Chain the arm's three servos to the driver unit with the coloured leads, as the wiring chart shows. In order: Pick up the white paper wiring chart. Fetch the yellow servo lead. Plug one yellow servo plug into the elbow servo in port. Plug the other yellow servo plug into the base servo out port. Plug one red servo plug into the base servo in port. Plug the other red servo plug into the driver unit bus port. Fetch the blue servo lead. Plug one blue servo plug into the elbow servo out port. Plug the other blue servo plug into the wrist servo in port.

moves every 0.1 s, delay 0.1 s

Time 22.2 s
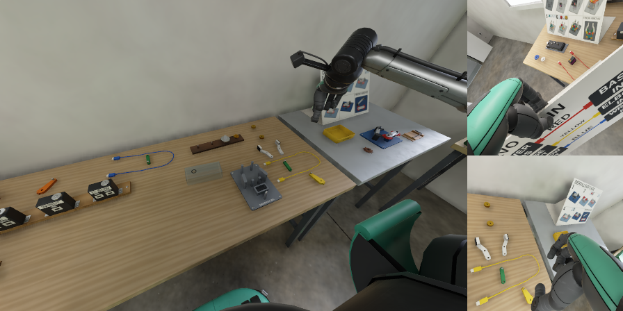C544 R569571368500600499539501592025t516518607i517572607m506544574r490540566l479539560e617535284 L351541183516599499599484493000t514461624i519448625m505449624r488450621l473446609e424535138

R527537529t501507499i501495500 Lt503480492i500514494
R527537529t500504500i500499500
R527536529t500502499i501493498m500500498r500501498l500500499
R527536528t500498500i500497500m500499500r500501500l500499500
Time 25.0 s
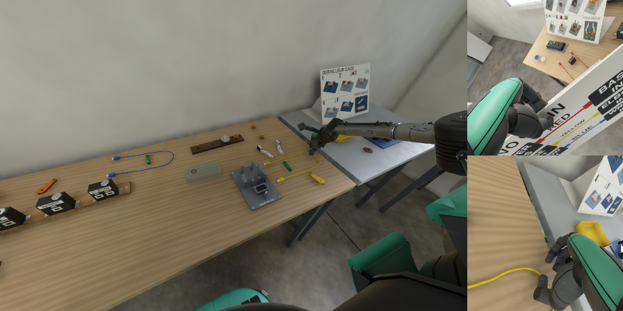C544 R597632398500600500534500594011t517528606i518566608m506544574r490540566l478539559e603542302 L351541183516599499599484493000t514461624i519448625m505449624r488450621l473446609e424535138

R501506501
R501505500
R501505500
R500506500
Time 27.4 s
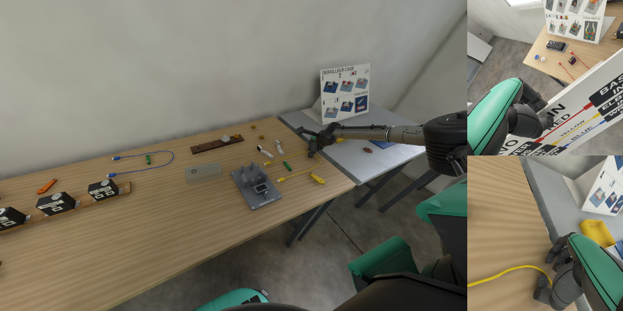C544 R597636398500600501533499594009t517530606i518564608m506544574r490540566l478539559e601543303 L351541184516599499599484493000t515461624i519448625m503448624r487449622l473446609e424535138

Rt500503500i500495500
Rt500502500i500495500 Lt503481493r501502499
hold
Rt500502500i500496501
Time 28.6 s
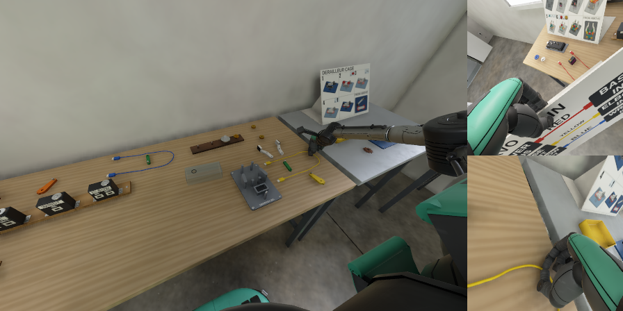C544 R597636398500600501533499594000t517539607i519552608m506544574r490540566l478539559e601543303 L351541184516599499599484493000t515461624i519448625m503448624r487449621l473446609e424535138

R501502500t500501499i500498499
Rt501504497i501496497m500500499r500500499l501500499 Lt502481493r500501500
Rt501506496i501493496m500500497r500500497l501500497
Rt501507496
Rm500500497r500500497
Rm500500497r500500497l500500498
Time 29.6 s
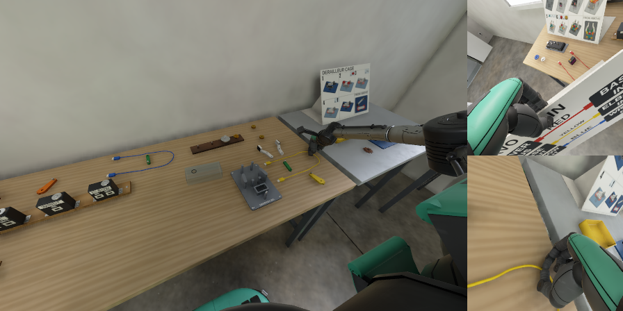C544 R597636398500600500533500594000t517539607i519552608m506544568r490540560l479540554e601543303 L351541184516599499599484493000t514461624i519448625m503447624r487449622l473446609e424535138

R499482498m500500497r500501497l500501498
R497475496500499501500m500500497l500500498
R495471496501499501500l500501498
R495471496501500501500m500501498r499501499
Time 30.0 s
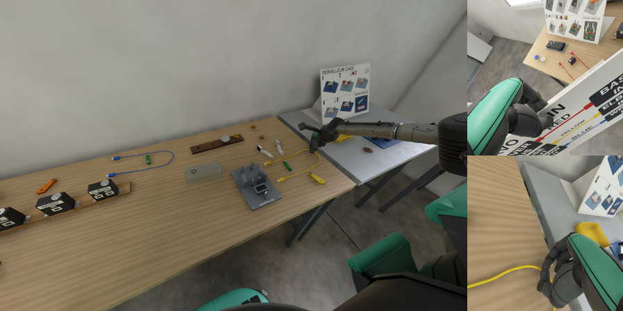C544 R596630397500600500533500594000t517539607i519551608m507544565r490541557l479541552e604541300 L351541183516599499599484493000t514461624i519448625m503447624r487449622l473446609e424534137

R496476497
R498486499r499502499
hold
hold
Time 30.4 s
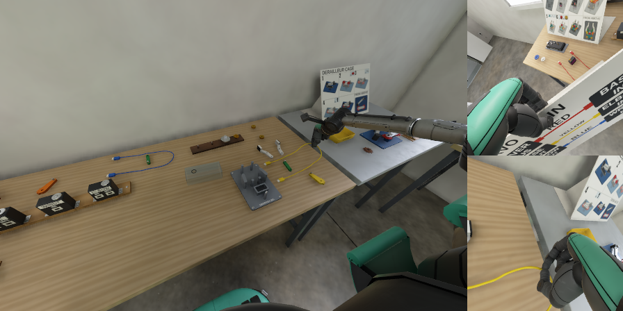C544 R595620396499600502533499594000t517539607i519551608m507545563r490542556l478542551e608539296 L351541183516599499599484493000t514461624i519448625m503447624r487449622l473446609e424535138

hold
hold
R499497499501500500500
R498494498
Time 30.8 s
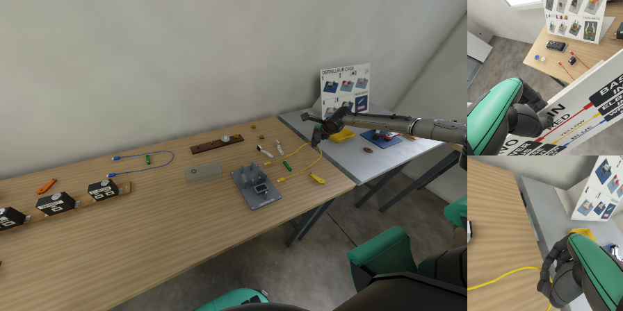C544 R594620396499600501533499594000t517539607i519551608m507545563r490543556l478542551e608539296 L351541183516599499599484493000t514461624i519448625m503447624r487449622l473446609e424535137

R495489496501500501500
R493485495501500501500
R490479494502500501500
R487476492502500501500
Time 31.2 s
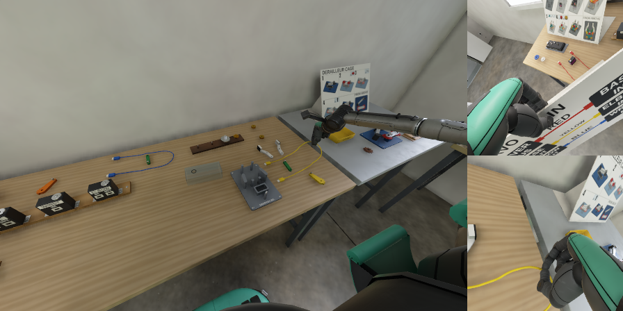C544 R592615394498600503533497594000t517539607i519551608m507545563r490543556l478542551e611538292 L351541183516599499599484493000t514461624i519448625m503447624r487449622l473446609e424535137

R483473489502500501500
R480470486502500501500
R476466484502500502500
R473462482502500502500
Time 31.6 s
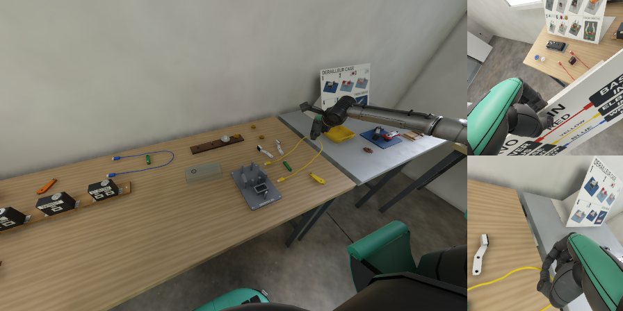C544 R585603389497600507533494594000t517539607i519551608m507545563r490543556l478542551e615537287 L351541183516599499599484493000t514461624i519448625m503447624r487449622l473446609e424534137

R471460481502499502500
R470459481503499501500
R470458481503500501500
R471457481502500502500
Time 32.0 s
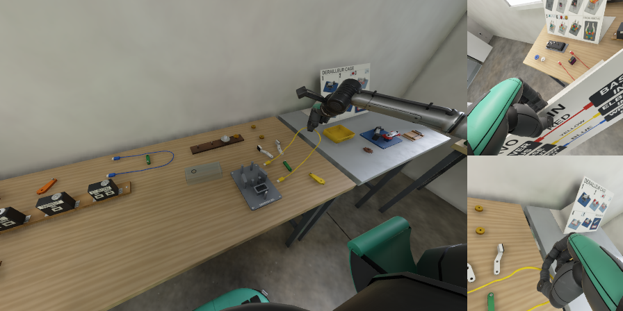C544 R574588383495599511533491594000t517539607i519551608m507545563r490543556l478542551e617537283 L351541183516599499599484493000t514461624i519448625m503447624r487449622l473446609e424535138

R473457483501499502500
R475458484501498501500
R477459485502496500500
R480461486502494500500
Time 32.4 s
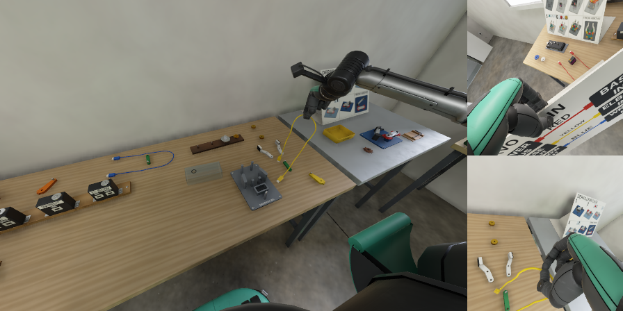C544 R562569374493599515532488594000t517539607i519551608m507545563r490543556l478542551e618535283 L351541183516599499599484493000t514461624i519448625m503447624r487449622l473446609e424535137

R484463488501492500500
R487466489501490499500
R489469490501488499500
R492473491501487498500
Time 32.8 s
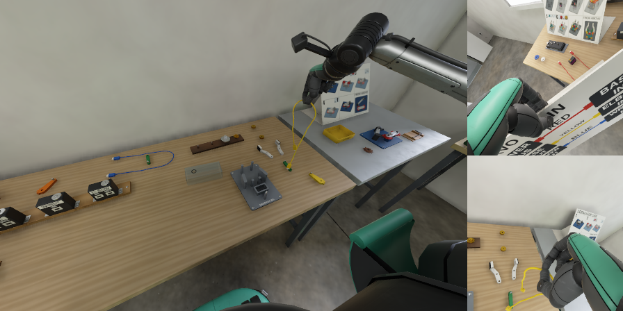C544 R556554369492598517520485597000t517539607i519551608m507545563r490543556l478542551e617534283 L351541183516599499599484493000t514461624i519448625m503447624r487449622l473446609e424535138

R494477492500485498500
R495481492500483497500
R497484492500482497500
R499486491500481497500
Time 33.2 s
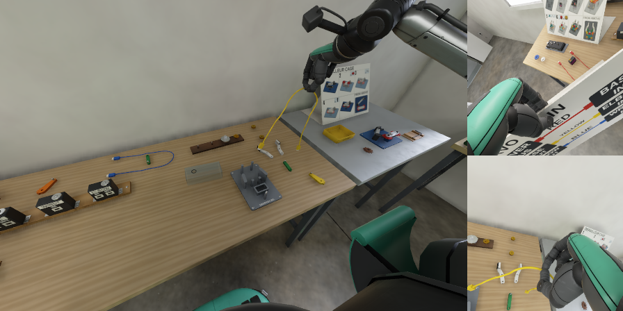C544 R553545365493598516498484599000t517539607i519551608m507545563r490543556l478542551e618533282 L351541183516599499599484493000t514461624i519448625m503447624r487449622l473446609e424535137

R501488491500481497500 Lt502482492m501501500r500502499
R503489490500481497500
R505490490500481498500
R507491489500480498500e504505494
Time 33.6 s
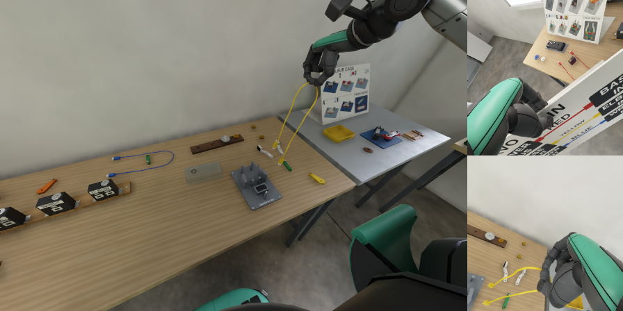C544 R553540361494599514470485594000t517539607i519551608m507545563r490543556l478542551e620534279 L351541183516599499599484493000t514461624i519448625m504447625r487449622l473446609e424535137

R508492488500480497500e503507495 Le499501500
R509493487499481497500
R511493486499481498500 Lm500502499
R513496486499481497500
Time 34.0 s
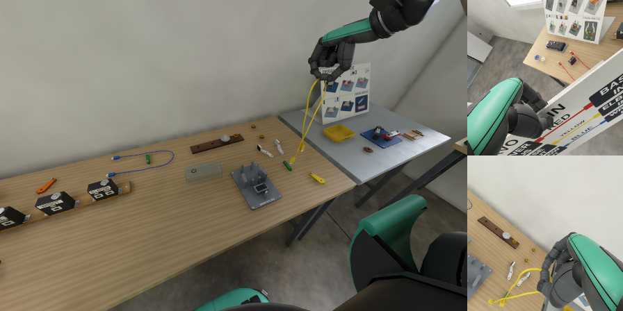C544 R557537356494599512445487582000t517539607i519551608m507545563r490543556l478542551e621536276 L351540183516599499599484493000t514461624i519448625m504447625r487449622l473446609e423535137

R513496487500482497500
R512497488500484498500
R510497490499486498500
R509497491499488499500
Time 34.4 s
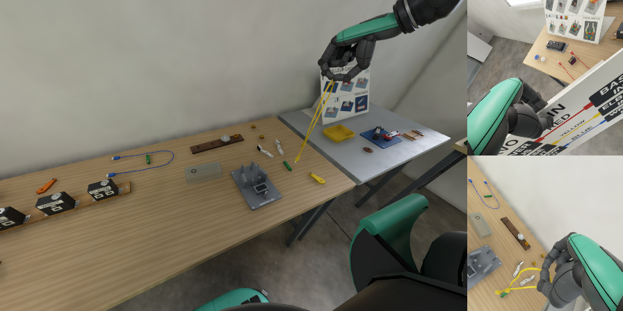C544 R562535351495599511426489566000t517539607i519551608m507545563r490543556l478542551e621538274 L351541183516599499599484493000t514461624i519448625m504447625r487449622l473446609e423535138

R507498492499490499500
R507498494500492499500
R505498496500493499500
R504499497500495499500
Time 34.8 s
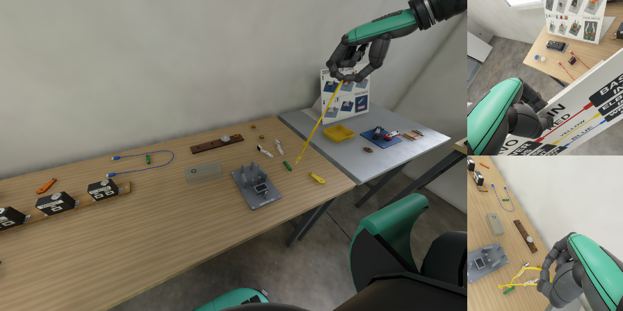C544 R565534348495599510417491556000t518539607i519551608m507545563r490543556l478542551e622538274 L351541183516599499599484493000t514461624i519448625m504447625r487449622l473446609e424535138

hold
hold
hold
hold
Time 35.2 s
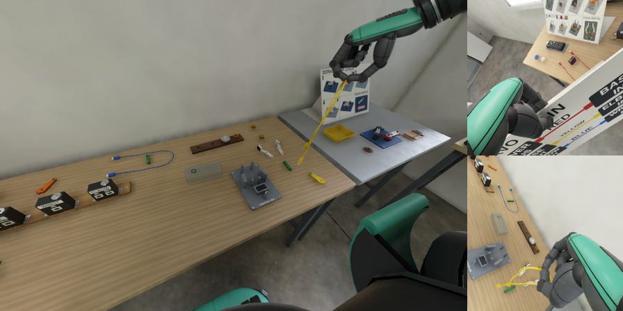C544 R565534347496599510416491553000t518539607i519551608m507545563r490543556l478542551e622538274 L351541183516599499599484493000t514461624i519448625m504447625r487449622l473446609e424535138

B500502500
B500506500
B500510500
B500514501
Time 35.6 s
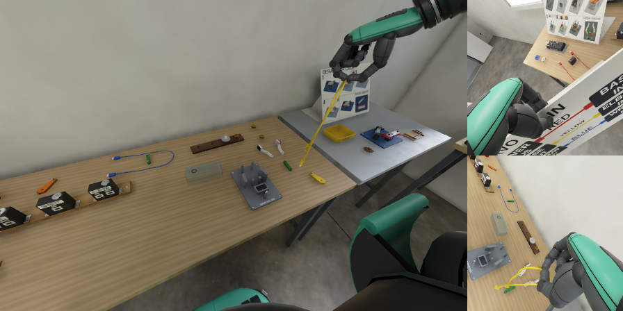C544 R565534347496599509416491553000t518539607i519551608m507545563r490543556l478542551e620538273 L351540183515599499599485493000t514461624i519448625m504447625r487449622l473446609e422535137

B501518501
R499499499 B501522501
B500525500
B500529501
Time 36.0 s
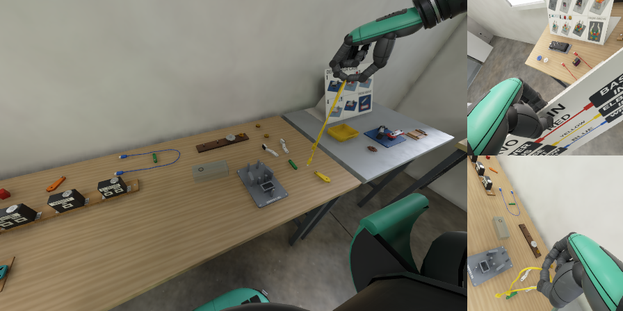C544 R565534347496599509416491553000t518539607i519551608m507545563r490543556l478542551e620538273 L351540183516599499599484493000t514461624i519448625m504447625r487449622l473446609e422535137

B501532501
B501536501
B501539501
B501543501
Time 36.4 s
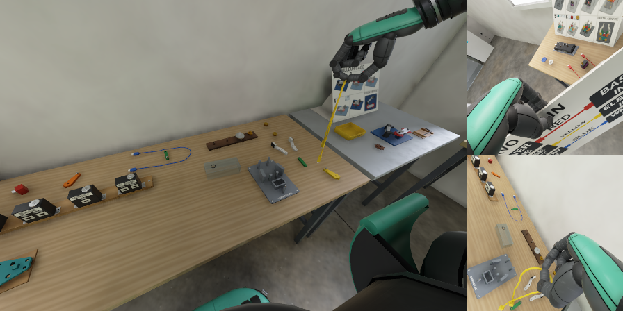C544 R565534347496599509416491553000t518539607i519551608m507545563r490543556l478542551e619538273 L351540183515599499599485493000t514461624i519448625m504447625r487449622l473446609e421535137

B501545501
B501548501
B501551502
B501553502
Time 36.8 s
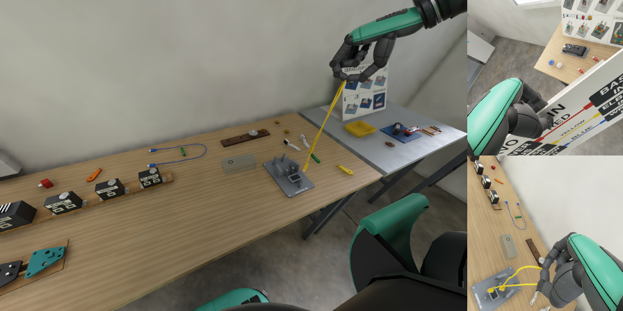C544 R565534347496599509416491553000t518539607i519551608m507545563r490543556l478542551e619538273 L351540183515599499599484493000t514461624i519448625m504447625r487449622l473446609e421535136

B501555502
B501557501
B501559502
B501560502
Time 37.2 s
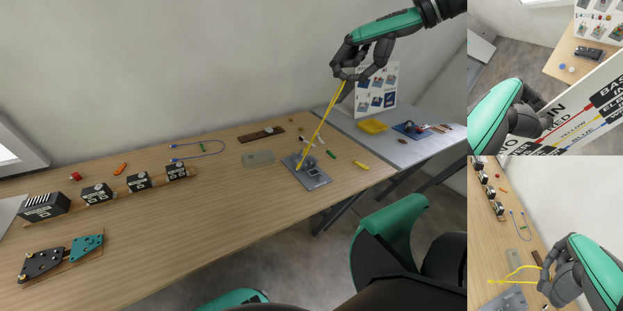C544 R565534347496599509416491553000t518539607i519551608m507545563r490543556l478542551e619538273 L351540183516599499599484493000t514461624i519448625m504447625r487449622l473446609e421535136

B501562502
Lt502482493m500503498r501503499 B501563501
B501563502
B501563502
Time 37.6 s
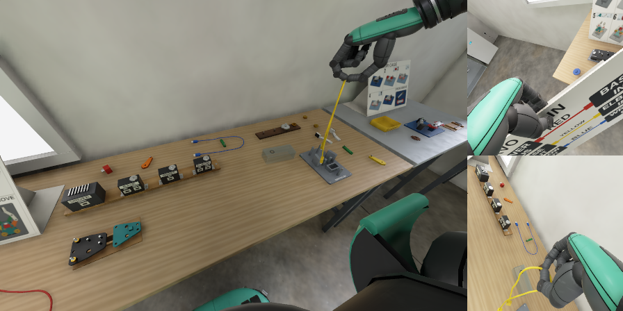C544 R565534347496599509416491553000t518539607i519551608m507545563r490543556l478542551e619538273 L351541183516599499599484493000t514461624i519448625m504448624r487449622l473446609e421535136

B502564502
B502564502
B501563502
B501562502
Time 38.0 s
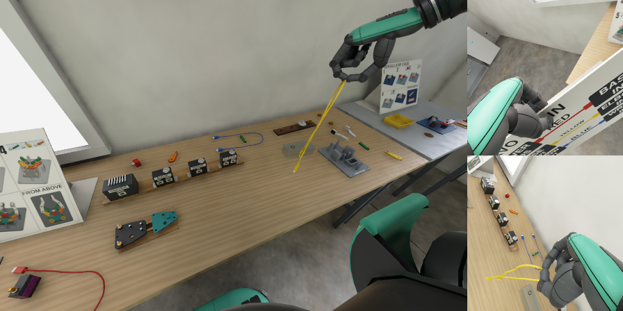C544 R565534347496599509416491553000t518539607i519551608m507545563r490543556l478542551e619538272 L351541183516599499599484493000t514461624i519448625m504448624r487450622l473446609e421535136

B501562502
B501561502
B501559501
B502557501
